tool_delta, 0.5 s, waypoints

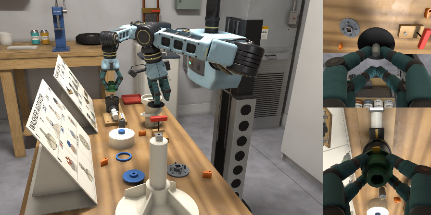R -232 418 1337, 1 100 0, 96 -1 27, 24, tips 19 -20 130, 19 20 130, -19 22 131, -19 -21 131. L 6 337 948, 20 98 6, -27 0 96, 7, tips 19 10 130, 19 -14 131, -19 -7 130, -19 4 130. Base. Camera 568, 1 37 93, 100 -2 0

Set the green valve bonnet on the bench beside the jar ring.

R495535495500500500485t498515494i502473488m502471487r502528487 L500501500500500500493t500495498i500510496m500509496r500492496 B500500500
